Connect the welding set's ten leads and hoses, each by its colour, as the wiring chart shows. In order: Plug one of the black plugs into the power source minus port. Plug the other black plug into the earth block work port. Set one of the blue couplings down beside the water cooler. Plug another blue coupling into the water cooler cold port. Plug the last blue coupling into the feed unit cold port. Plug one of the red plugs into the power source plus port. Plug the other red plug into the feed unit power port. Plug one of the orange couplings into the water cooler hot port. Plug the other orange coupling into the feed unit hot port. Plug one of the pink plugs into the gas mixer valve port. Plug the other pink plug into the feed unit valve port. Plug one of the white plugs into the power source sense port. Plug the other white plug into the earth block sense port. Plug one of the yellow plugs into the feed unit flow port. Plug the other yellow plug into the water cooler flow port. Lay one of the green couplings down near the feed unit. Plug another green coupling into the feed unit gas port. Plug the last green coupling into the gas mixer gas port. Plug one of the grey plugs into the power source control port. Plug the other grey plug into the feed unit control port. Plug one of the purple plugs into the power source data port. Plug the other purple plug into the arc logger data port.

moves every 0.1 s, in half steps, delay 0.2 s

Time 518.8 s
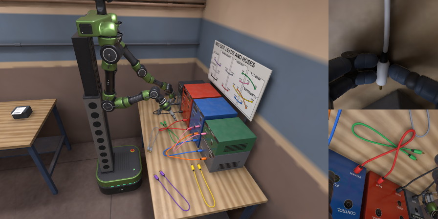C534 R514698523517595526416500555126t500425646i512574647m488574647e407671520 L536764670509599493560500580012t500514628i512486629m488486630e453656642

Lt500496498
Li500503499
Lt500498500i500502500
hold
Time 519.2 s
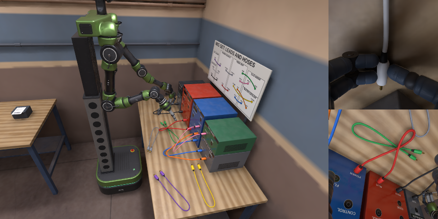C534 R514698523517595526416500555126t500425646i512574647m488574647e407671520 L536764670509599493560500580009t500513627i512487629m488487629e453656642

hold
hold
L492494500500500498500m500502500
L486486499498500496500
